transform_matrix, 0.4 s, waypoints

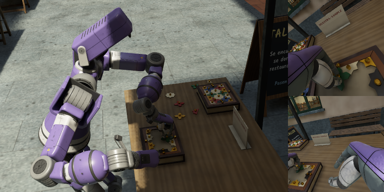R 336 -346 212, -5 71 -70, 100 6 0, 15, tips 15 26 124, 15 68 125, 6 44 74, -10 40 66. L 401 -29 73, 0 0 -100, -93 -38 0, 0, tips 15 -36 124, 16 -58 125, 7 -45 64, -10 -43 56. Base. Camera 438 -1413 1135, -8 85 -51, 100 4 -9
right matrix: -0.046 0.998 -0.046 0.336 0.703 0.065 0.708 -0.346 0.709 0.000 -0.705 0.212; gripper: 0.015; thumb: 0.015 0.026 0.124; index: 0.015 0.068 0.125; middle: 0.006 0.044 0.074; ring: -0.010 0.040 0.066
left matrix: 0.379 -0.925 -0.004 0.401 -0.925 -0.379 -0.003 -0.029 0.001 0.005 -1.000 0.073; gripper: 0.000; thumb: 0.015 -0.036 0.124; index: 0.016 -0.058 0.125; middle: 0.007 -0.045 0.064; ring: -0.010 -0.043 0.056
base: 0.000 0.000 0.000

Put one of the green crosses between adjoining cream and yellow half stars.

right matrix: -0.046 0.998 -0.046 0.335 0.703 0.065 0.708 -0.346 0.709 0.000 -0.705 0.212; gripper: 0.014; ring: -0.010 0.040 0.065
left matrix: 0.380 -0.925 -0.003 0.401 -0.925 -0.380 -0.003 -0.029 0.002 0.005 -1.000 0.069; thumb: 0.016 -0.044 0.122; index: 0.017 -0.050 0.122; middle: 0.007 -0.044 0.064
